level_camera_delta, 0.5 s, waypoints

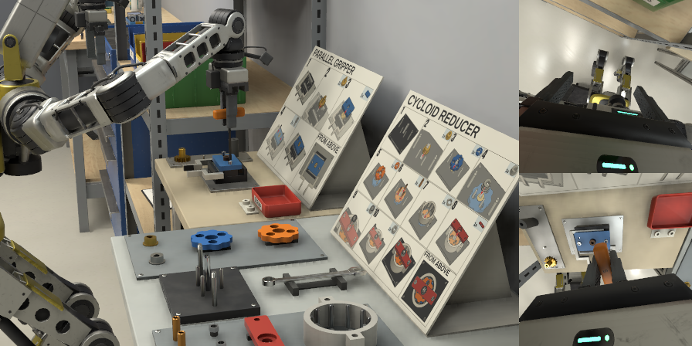R -70 441 1822, 0 100 0, 41 0 -91, 17. L -422 360 2204, 0 100 0, 38 0 -92, 110. Base. Camera 584, 0 29 96, 100 1 0

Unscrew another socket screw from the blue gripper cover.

R500500501500562500483 L500500500 B500500500
